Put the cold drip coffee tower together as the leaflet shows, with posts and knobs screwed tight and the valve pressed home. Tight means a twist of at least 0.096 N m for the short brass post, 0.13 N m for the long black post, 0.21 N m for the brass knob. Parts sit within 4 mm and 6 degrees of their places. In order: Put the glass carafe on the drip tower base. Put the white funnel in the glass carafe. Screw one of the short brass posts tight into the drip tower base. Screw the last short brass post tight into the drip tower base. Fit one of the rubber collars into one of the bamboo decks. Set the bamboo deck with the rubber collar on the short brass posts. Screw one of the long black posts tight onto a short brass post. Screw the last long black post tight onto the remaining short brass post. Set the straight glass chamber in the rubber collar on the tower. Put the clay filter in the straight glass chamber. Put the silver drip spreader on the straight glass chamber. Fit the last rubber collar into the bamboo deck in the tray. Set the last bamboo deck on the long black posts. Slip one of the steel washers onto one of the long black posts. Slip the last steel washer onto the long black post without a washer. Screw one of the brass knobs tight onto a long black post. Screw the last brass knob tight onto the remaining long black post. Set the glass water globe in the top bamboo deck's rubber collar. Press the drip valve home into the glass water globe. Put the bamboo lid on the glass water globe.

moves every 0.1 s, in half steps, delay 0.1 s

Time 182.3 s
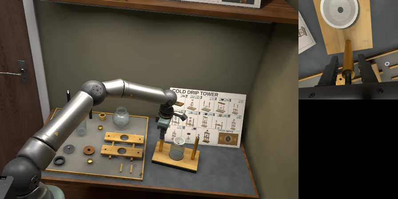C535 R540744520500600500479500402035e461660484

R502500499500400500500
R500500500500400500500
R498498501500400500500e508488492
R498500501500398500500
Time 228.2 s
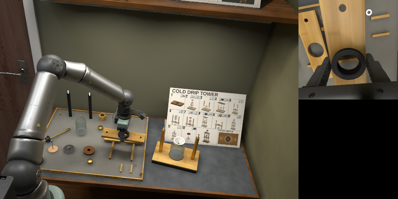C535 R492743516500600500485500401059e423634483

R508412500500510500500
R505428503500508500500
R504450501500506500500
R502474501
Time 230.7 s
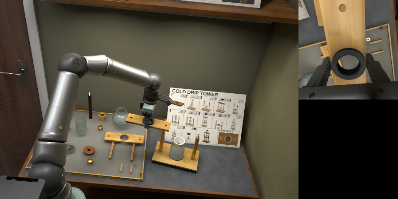C535 R522721515500600500476500403059e447629478

R595500498
R595500498
R595502498e576550505
R585506501
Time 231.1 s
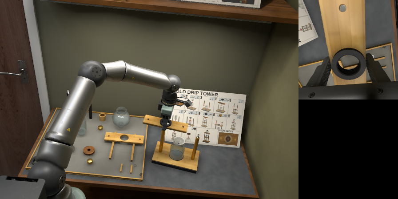C535 R543722515500600500476500403059e464637479

R570510500
R548516500
R527524499
R515522500
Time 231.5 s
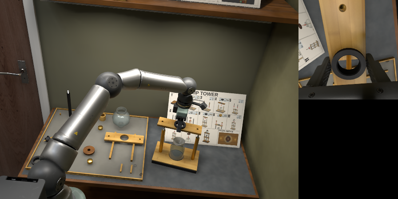C535 R559724515499600500476500403059e477647479

R510516499
R504508501
R500502500
hold
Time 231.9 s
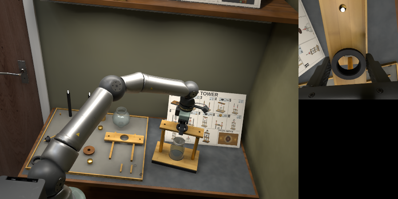C535 R561728515500600500476500403059e480650479

hold
hold
hold
R498500501
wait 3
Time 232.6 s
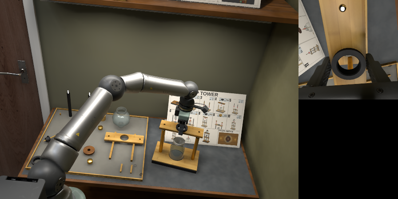C535 R561728515500600500476500403059e479650479

R498500501
R498504501
R499506502
R501508502
R501508502
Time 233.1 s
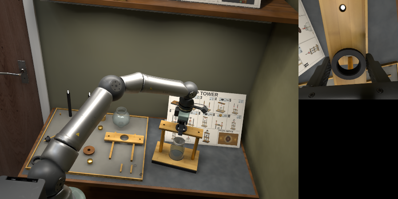C535 R560729515500600500476500403059e479650480

R500508500
R500508500
hold
R498502501
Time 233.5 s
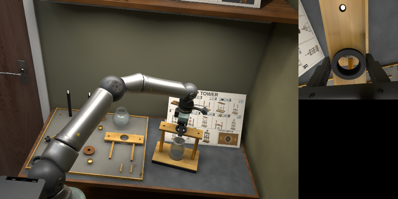C535 R560730515500600500476500403059e479651480

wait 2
R498502501
R498506501
R500508500
R500510500
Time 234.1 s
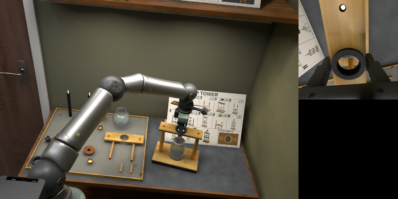C535 R560731515500600500476500403059e479651480

R498510501
R498510501
R498508501
R500506500
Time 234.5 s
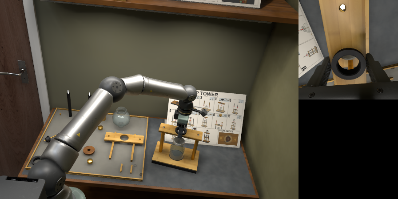C535 R560733515500600500476500403059e480652480

hold
hold
hold
R498502501
hold
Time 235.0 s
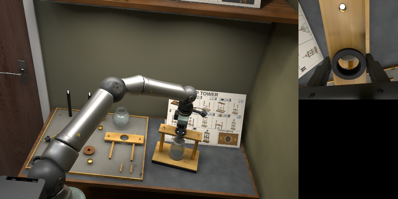C535 R560734515500600500476500403059e480653480

R498502501
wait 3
R500502500
R500504500
hold
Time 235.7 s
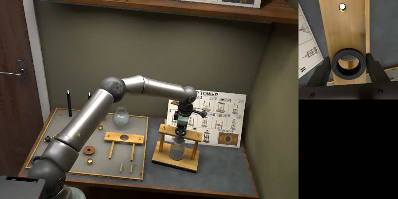C535 R560735515500600500476500403059e480653480

hold
R498500501500500500519
hold
hold
hold
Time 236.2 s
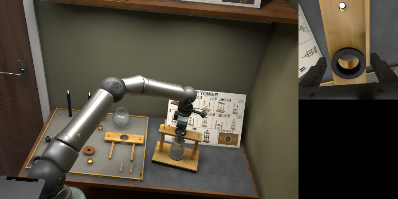C535 R560735515500600500476500403078e480653480

hold
R499484498
R499468498
R498452501
R495446503500498500497
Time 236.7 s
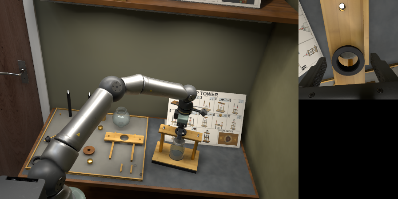C535 R560732515500600501476501403078e479651480

R478454510500488500500
R457468517500474500490e462472506
R442480523498466501500
R437486527498464501500
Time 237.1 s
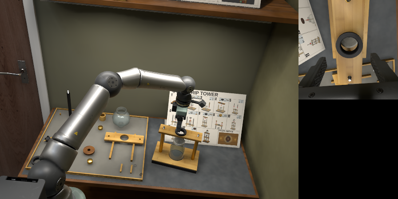C535 R555722517500600501486501401078e474645479

R437488527500464500500
R435488527500464500496
R434488525500462500500
R435490527500462500497
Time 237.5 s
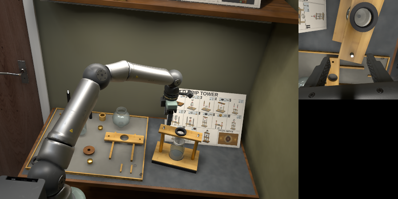C535 R543719523500600501511501401064e464638480

R433490528498464501500
R431490528498464501497
R427492529500462500500e454482498
R423498530500462500497
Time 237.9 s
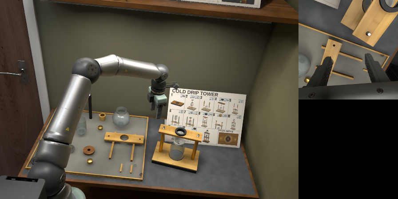C535 R528717529500600500538500408058e455632479

R420502533500464500500
R418502536500464500500
R418502536500464500500
R418504536500464500495
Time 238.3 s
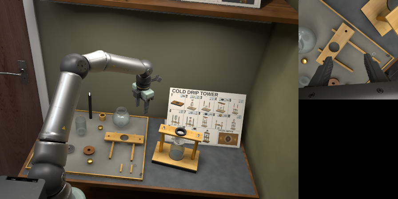C535 R508717537500600500566500425055e445629478

R420504533500462500500
R418504534498462501500
R416502534498464501500
R416502536500464500495e463502501
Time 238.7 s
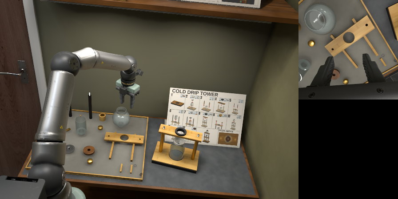C535 R490717544500600500585500447050e438627477

R418502536501462502500
R420504535501462502500
R422504533500464500500
R418504534500466500497
